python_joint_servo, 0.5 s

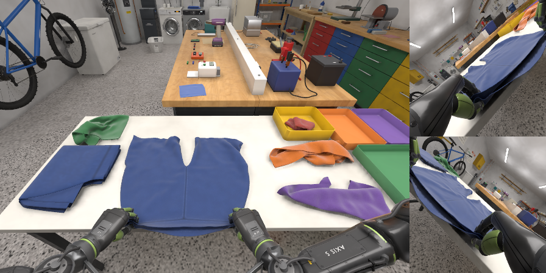R joints 59 46 -123 136 -30 -79 103, 330 -95 33, 39 14 -91, 86 30 41, 0, tips 16 41 123, 21 55 125, 4 54 124, -13 50 122, -27 52 109. L joints 19 80 -78 134 -43 -41 104, 331 233 33, 38 -14 -91, -86 31 -41, 0, tips 16 -41 123, 22 -56 125, 4 -54 125, -13 -50 122, -28 -52 109. Torso joints 440. Base. Head 0 42. Camera 105 1 616, 74 0 -67, 0 -100 0
right.servo_j([1.036, 0.803, -2.151, 2.365, -0.528, -1.374, 1.805])
right.gripper.move(0.000)
right.move_thumb(0.016, 0.041, 0.123)
right.move_index(0.021, 0.055, 0.125)
right.move_middle(0.004, 0.054, 0.124)
right.move_ring(-0.013, 0.050, 0.122)
right.move_little(-0.027, 0.052, 0.109)
left.servo_j([0.327, 1.400, -1.361, 2.331, -0.751, -0.718, 1.810])
left.gripper.move(0.000)
left.move_thumb(0.016, -0.041, 0.123)
left.move_index(0.022, -0.056, 0.125)
left.move_middle(0.004, -0.054, 0.125)
left.move_ring(-0.013, -0.050, 0.122)
left.move_little(-0.028, -0.052, 0.109)
torso.move(0.440)
base.move(0.000, 0.000, 0.000)
head.move(-0.001, 0.733)

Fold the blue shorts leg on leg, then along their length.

right.servo_j([1.034, 0.804, -2.151, 2.364, -0.529, -1.372, 1.806])
right.move_thumb(0.017, 0.052, 0.119)
right.move_index(0.020, 0.049, 0.123)
right.move_middle(0.004, 0.053, 0.124)
left.servo_j([0.330, 1.396, -1.360, 2.327, -0.745, -0.715, 1.806])
left.move_thumb(0.016, -0.050, 0.119)
left.move_index(0.021, -0.049, 0.123)
left.move_middle(0.004, -0.051, 0.124)
left.move_little(-0.027, -0.052, 0.109)
torso.move(0.441)
head.move(-0.001, 0.735)
